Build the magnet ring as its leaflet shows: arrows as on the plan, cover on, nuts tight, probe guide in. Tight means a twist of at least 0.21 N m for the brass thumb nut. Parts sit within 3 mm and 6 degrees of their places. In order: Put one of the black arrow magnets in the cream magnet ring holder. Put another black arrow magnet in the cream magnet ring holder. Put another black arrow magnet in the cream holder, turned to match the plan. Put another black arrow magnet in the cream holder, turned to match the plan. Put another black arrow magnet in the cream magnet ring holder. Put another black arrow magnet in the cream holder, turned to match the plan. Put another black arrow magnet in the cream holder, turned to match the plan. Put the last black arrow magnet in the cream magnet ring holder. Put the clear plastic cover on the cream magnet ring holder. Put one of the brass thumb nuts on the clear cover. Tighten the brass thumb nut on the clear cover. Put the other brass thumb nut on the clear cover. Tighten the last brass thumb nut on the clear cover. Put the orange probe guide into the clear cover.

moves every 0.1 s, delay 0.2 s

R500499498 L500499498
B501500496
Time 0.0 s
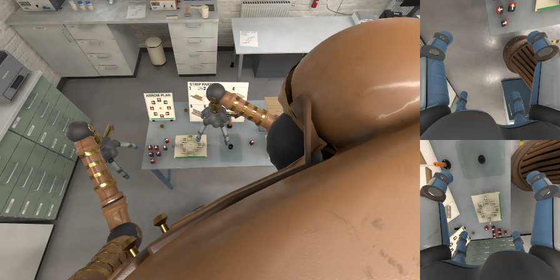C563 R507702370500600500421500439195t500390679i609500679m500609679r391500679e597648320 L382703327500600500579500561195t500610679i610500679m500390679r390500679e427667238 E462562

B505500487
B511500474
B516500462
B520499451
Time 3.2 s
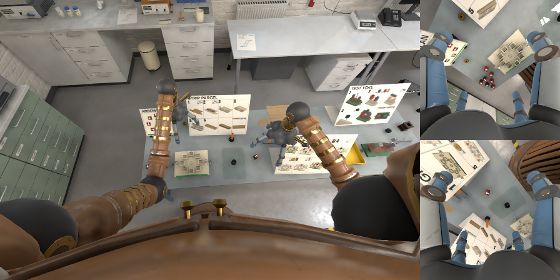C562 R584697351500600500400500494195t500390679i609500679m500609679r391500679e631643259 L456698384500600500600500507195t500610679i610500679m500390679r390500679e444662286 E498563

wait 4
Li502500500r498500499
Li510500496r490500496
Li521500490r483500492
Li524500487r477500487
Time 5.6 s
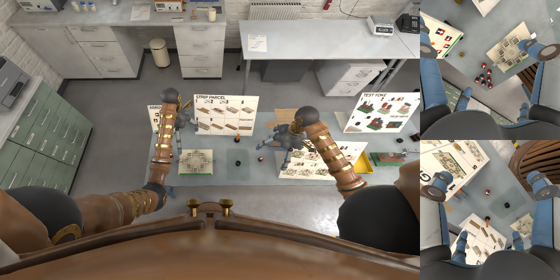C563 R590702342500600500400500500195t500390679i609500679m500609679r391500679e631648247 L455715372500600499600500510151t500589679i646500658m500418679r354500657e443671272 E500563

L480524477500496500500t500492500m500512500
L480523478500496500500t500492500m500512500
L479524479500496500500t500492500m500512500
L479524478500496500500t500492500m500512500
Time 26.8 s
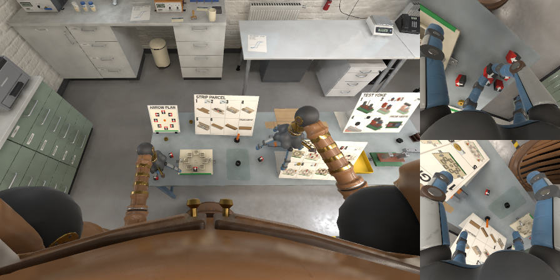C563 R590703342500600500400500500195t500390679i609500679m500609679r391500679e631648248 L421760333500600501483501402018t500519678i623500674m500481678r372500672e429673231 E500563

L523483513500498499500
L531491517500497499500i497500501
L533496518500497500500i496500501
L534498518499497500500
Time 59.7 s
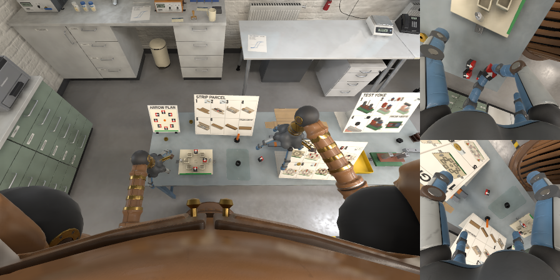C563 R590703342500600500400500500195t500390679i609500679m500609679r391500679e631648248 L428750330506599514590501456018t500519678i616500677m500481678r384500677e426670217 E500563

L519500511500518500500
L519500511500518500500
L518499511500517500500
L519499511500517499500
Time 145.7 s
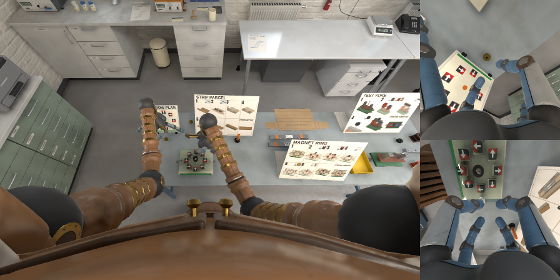C563 R499732358499600502571500571045t500468679i532500679m500533679r468500679e542672261 L419743387500600500501500400045t500532678i646500658m500468679r354500657e442667286 E500563

R540490515500500499500e494498508
R540490515
R539491515
R541491516
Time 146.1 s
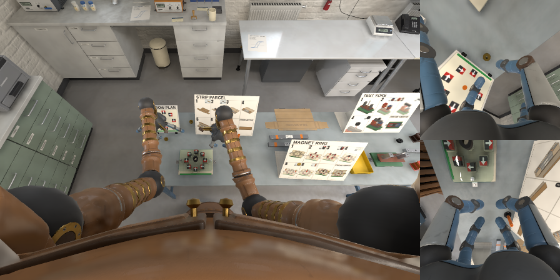C563 R519727366499600501571500571045t500468679i532500679m500533679r468500679e543672264 L419743387500600500501500400045t500532678i646500658m500468679r354500657e442667285 E500563

R540490516
R539490515
R538491514500500499500
R533491513
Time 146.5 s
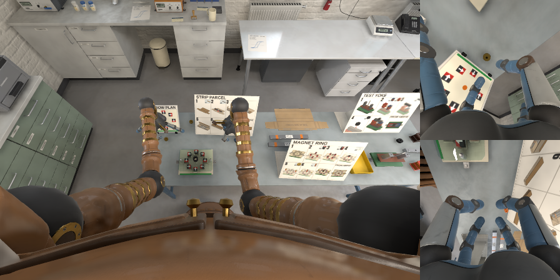C563 R535724373499600501571500571045t500468679i532500679m500533679r468500679e542671269 L419743387500600500501500400045t500532678i646500658m500468679r354500657e442667285 E500563

R529492511
R525493510
R522494508500500499500
R517495506
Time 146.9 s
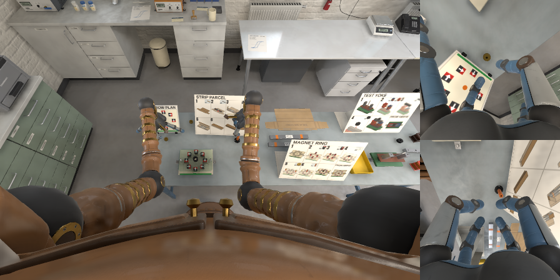C563 R550720379499600500570500571045t500468679i532500679m500533679r468500679e540669276 L419743387500600500501500400045t500532678i646500658m500468679r354500657e442667285 E500563

R513496504
R509497503
R505498501500500500500
R503499500
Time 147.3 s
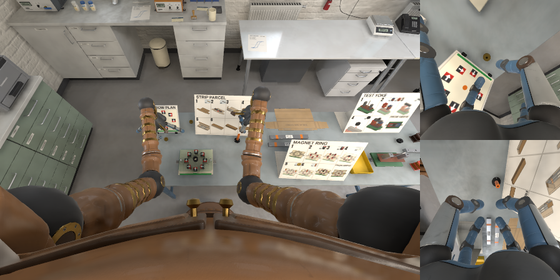C563 R558718382499600500570500571045t500468679i532500679m500533679r468500679e539667281 L419743387500600500501500400045t500532678i646500658m500468679r354500657e442667285 E500563

hold
hold
hold
hold
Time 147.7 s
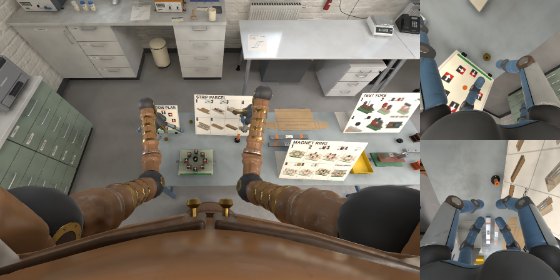C563 R559718383499600500570501571045t500468679i532500679m500533679r468500679e539666282 L419743387500600500501500400045t500532678i646500658m500468679r354500657e442667285 E500563

Lt500500501
Lt500511504i495500504m500489504r505500504
Lt500536508i484500512m500464507r516500512
Lt500557504i473500517m500439503r528500517
Lt500559497i471500516m500437496r530500517
Lt500540493i479500510m500456493
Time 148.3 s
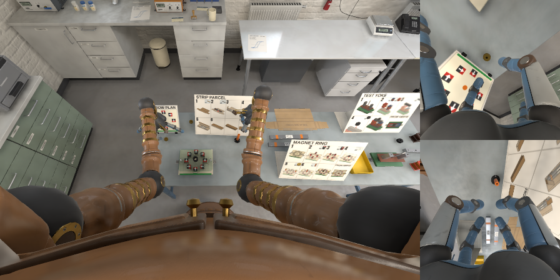C563 R559718383499600500570500571045t500468679i532500679m500533679r468500679e539667282 L419743387500600500501500400093t500557686i636500666m500445685r364500665e442667285 E500563

Lt500522494
hold
Lm500498499
Lt500499500r501500500
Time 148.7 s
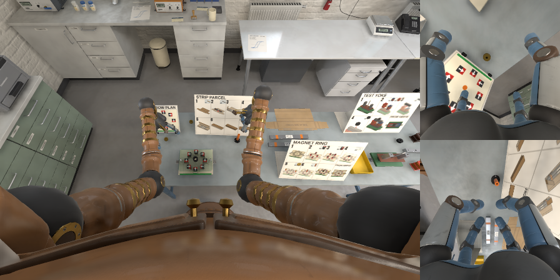C563 R559718383499600500570500571045t500468679i532500679m500533679r468500679e539667282 L419743387500600500501500400195t500608680i611500679m500392680r389500679e442667285 E500563

Lt500494500i497500500m500503500r503500500
L501500499500499500500t500489500i491500500m500508500r509500500
L501500499500497500500t500489500i488500500m500511500r511500500
L500501500500494500500t500491500i489500500m500511500r511500500
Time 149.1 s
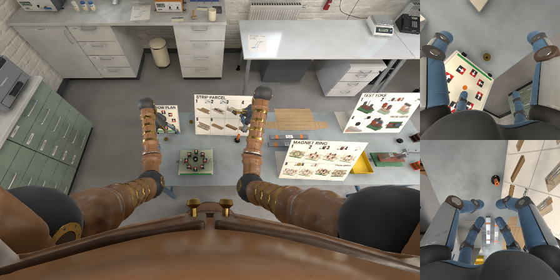C563 R559718383499600500570500571045t500468679i532500679m500533679r468500679e539667282 L419743387500600500501500400195t500609679i609500679m500391679r391500679e442667285 E500563

L500503500500492500500t500493500i489500500m500510500r510500500
L501505500500491500500t500495500i489500500m500510500r510500500
L501506500501490500500t500495500i489500500m500510500r510500500
L501507500501489500500t500494500i489500500m500511500r510500500
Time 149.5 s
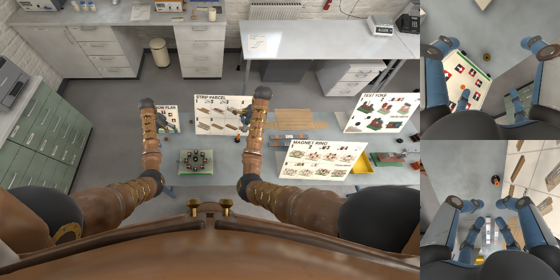C563 R559718383499600500570500571045t500468679i532500679m500533679r468500679e539667282 L419745387500600500509500400170t500595679i594500679m500405679r405500679e442667286 E500563

L501509500500489500500t500493500i489500500m500511500r510500500
L501510502500489500500t500492500i489500500m500511500r511500500
L501510502500489500500t500492500i489500500m500511500r511500500
L501510502500489500500t500491500i488500500m500511500r511500500
